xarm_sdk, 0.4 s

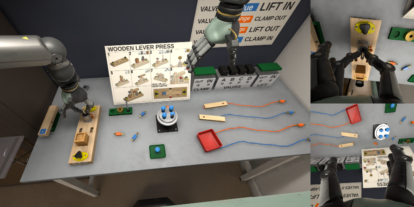R 535 -233 341, 0 0 -100, 0 100 0, 126, tips 0 -75 145, 23 74 147, 0 74 147, -23 74 147. L 556 282 101, 1 6 -100, 1 -100 -6, 9, tips 0 15 145, 23 -79 144, 0 -12 147, -23 -78 145. Base. Camera 131 -7 661, 61 -6 -79, -9 -100 0
right.set_servo_cartesian([535.2, -232.7, 340.8, -180.0, -0.1, 180.0])
right.set_gripper_position(850)
right.move_thumb(0.0, -75.3, 145.1)
right.move_index(23.0, 73.6, 146.7)
right.move_middle(0.0, 73.6, 146.7)
right.move_ring(-23.0, 73.6, 146.7)
left.set_servo_cartesian([555.8, 281.7, 100.7, -176.6, -0.4, 0.5])
left.set_gripper_position(59)
left.move_thumb(0.0, 14.5, 144.6)
left.move_index(23.0, -79.2, 144.4)
left.move_middle(0.0, -12.0, 146.8)
left.move_ring(-23.0, -78.2, 144.7)
base.move(0.0, 0.0, 0.0)

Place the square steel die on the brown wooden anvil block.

right.set_servo_cartesian([535.0, -232.6, 341.0, -180.0, -0.1, 180.0])
left.set_servo_cartesian([555.0, 282.0, 105.6, -176.6, -0.4, 0.5])
left.set_gripper_position(157)
left.move_thumb(0.0, 21.2, 144.6)
left.move_index(23.0, -100.5, 130.8)
left.move_middle(0.0, -20.0, 146.8)
left.move_ring(-23.0, -100.0, 131.4)
